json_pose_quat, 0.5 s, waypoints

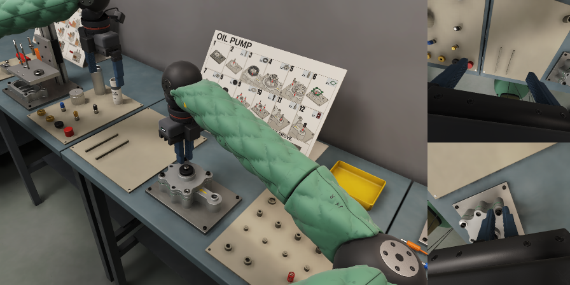R 703 75 851, -1 -1 -100, 99 -16 -1, 16. L 699 361 982, -1 0 -100, 0 -100 0, 110. Base. Camera 251 -380 1388, 62 50 -61, 64 -77 3
{"right": {"position": [0.703, 0.075, 0.851], "rotation": [0.002, -0.762, -0.648, 0.007], "gripper": 0.016}, "left": {"position": [0.699, 0.361, 0.982], "rotation": [0.002, -1.000, -0.001, 0.003], "gripper": 0.110}, "base": [0.000, 0.000, 0.000]}

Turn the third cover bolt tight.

{"right": {"position": [0.704, 0.069, 0.879], "rotation": [-0.001, -0.751, -0.660, 0.003], "gripper": 0.018}}
